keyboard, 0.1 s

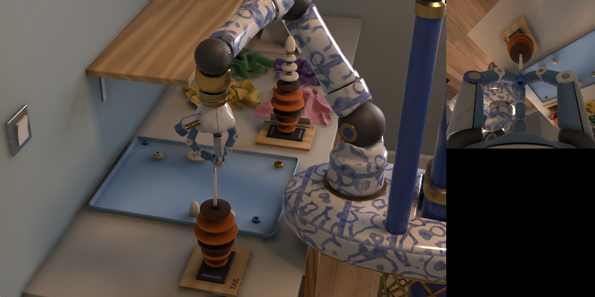R -25 862 1312, 0 100 0, -20 0 98, 16, tips 0 -16 132, 14 8 132, -14 7 131. Base. Camera 1184, 0 54 84, 100 1 0

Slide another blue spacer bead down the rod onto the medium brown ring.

> a1 f1 x14
